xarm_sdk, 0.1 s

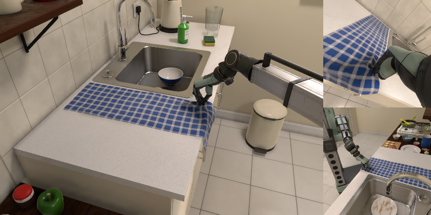R 135 -737 936, 2 -1 -100, 67 -74 2, 0, tips 14 35 125, 21 50 125, 1 50 125, -12 47 121. Camera 680 -19 1564, -36 -72 -60, -89 45 0
arm.set_servo_cartesian([135.3, -737.2, 935.7, 178.8, -0.1, 42.1])
arm.set_gripper_position(0)
arm.move_thumb(14.4, 35.2, 124.7)
arm.move_index(20.8, 49.8, 125.5)
arm.move_middle(1.4, 50.3, 125.2)
arm.move_ring(-12.0, 46.9, 121.1)

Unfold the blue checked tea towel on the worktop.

arm.set_servo_cartesian([156.2, -731.9, 955.4, 179.2, 0.0, 41.3])
arm.move_thumb(19.7, 73.2, 106.1)
arm.move_index(18.8, 28.2, 114.3)
arm.move_middle(4.5, 39.8, 119.8)
